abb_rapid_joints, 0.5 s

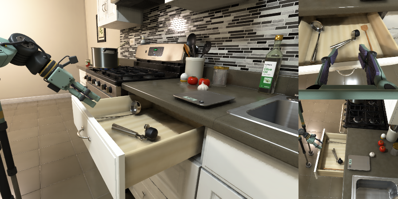R joints 1 97 -76 132 66 -64 -124, 385 495 198, 8 75 -66, 99 -10 0, 60. Torso joints 576. Camera 968 349 363, -79 55 -28, 57 82 4
MoveAbsJ [1.4,97.4,-75.6,132.4,66.3,-64.3,-124.0], vmax, fine, tool0;
g_MoveTo 60.2;
Set_torso [575.6];

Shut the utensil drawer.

MoveAbsJ [5.8,96.0,-75.3,138.3,68.1,-63.9,-125.6], vmax, fine, tool0;
